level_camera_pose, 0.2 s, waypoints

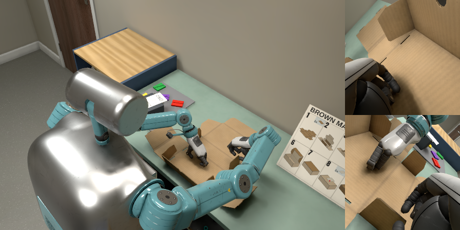R 273 1080 920, 0 100 0, -68 0 73, 8, tips 17 30 107, 18 62 108, 6 44 74. L 104 1148 952, -2 100 2, -70 -3 71, 27, tips 16 -17 106, 17 -74 106, 6 -43 74. Base. Camera 1146, 0 67 74, 100 0 0
R568770480500600500432500573008t500500500i500500500m500500500 L526787488498600502430497571027t500500500i500500500m500500500 B500500500

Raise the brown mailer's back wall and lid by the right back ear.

R569775480500600500432500573005t500502500i501495500 L525792489496600503430495571033t499500500i497488507m500500499
